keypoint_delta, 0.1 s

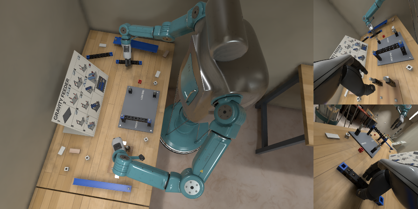R -131 1257 800, 0 100 0, -3 0 -100, 38, tips 15 20 125, 21 73 125, 4 74 125. L -128 1073 175, 0 100 0, 44 0 -90, 23, tips 15 -20 124, 15 -73 126, 7 -44 74. Base. Camera 1282, 4 93 36, 100 -5 0

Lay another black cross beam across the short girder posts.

R500505501500500495500500505t500505499i500497500m500499500 L500500500503500496499500504t500500500i500500500m500500500 B500500500
